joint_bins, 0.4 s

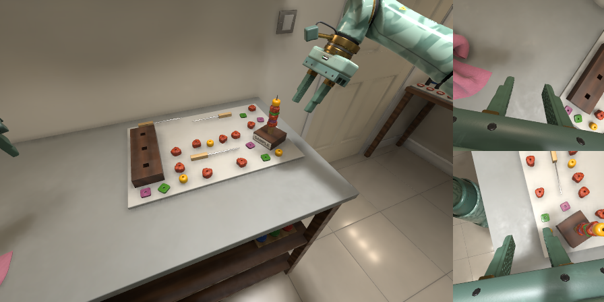R joints 103 53 -79 71 -109 122 -113, 544 -323 249, -4 42 -91, 100 8 0, 44. L joints 96 60 -68 115 121 -134 -52, 500 333 252, 37 21 -90, 50 -87 1, 44. Torso joints 318. Base. Head -14 43. Camera 153 -18 499, 71 -18 -68, -24 -97 0

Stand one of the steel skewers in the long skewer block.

128 128 128 129 128 128 129 101 128 129 129 129 128 129 127 101 128 153 59 118 128 128
